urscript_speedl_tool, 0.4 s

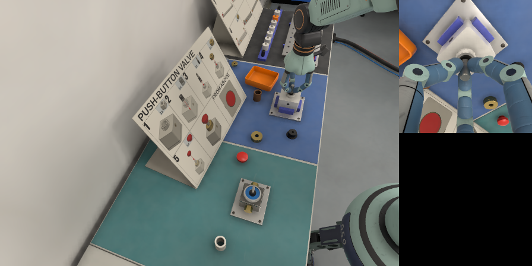R 267 628 644, 0 100 0, -9 0 -100, 7, tips 0 -12 146, 10 5 146, -10 5 146. Base. Camera 723, -6 80 60, 100 8 0

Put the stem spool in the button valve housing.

speedl(in_tool([0.002, 0.000, 0.008, 0.00, 0.00, 0.00]), a=5)
rq_move(255)
set_thumb([0.000, -0.019, 0.009])
set_index([0.019, 0.014, 0.011])
set_middle([-0.019, 0.013, 0.011])
set_base([0.000, 0.000, 0.000])
